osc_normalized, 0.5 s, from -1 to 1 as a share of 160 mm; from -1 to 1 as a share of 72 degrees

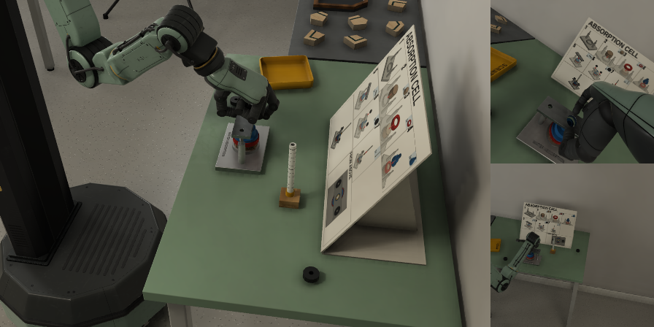R 576 -159 90, -3 9 -100, 100 5 -2, 20, tips 24 29 130, 23 82 130, 8 54 76, -14 51 67. Camera 762 -1165 851, -14 74 -66, 98 18 -1

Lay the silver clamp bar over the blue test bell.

[-0.010, -0.003, -0.012, 0.000, 0.000, -0.003, 0.92, 0.000, 0.000, 0.000, 0.000, 0.000, 0.000, 0.000, 0.000, 0.000, 0.000, 0.000, 0.000]
